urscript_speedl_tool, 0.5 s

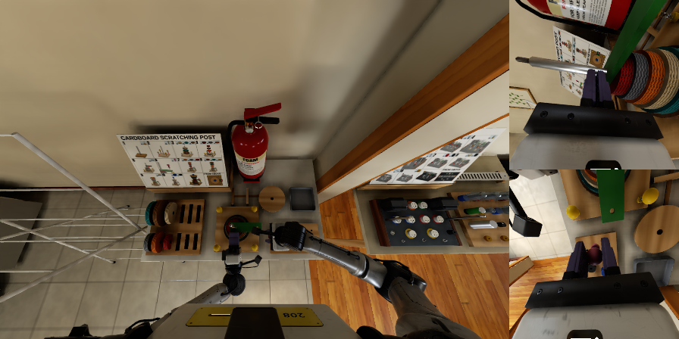R 65 749 -4, -34 94 0, -1 0 100, 24. L -87 776 -1, -4 0 100, 1 100 0, 2. Base. Head 0 69. Camera 913, 0 93 36, 100 0 0

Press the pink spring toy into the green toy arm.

speedl(in_tool([0.091, 0.072, 0.036, 0.00, 0.00, 0.00]), a=5) # right
rq_move(210) # right
speedl(in_tool([-0.001, 0.002, 0.018, 0.00, 0.05, -0.02]), a=5) # left
rq_move(255) # left
set_base([0.000, 0.000, 0.000])
set_head([0.00, 0.00])
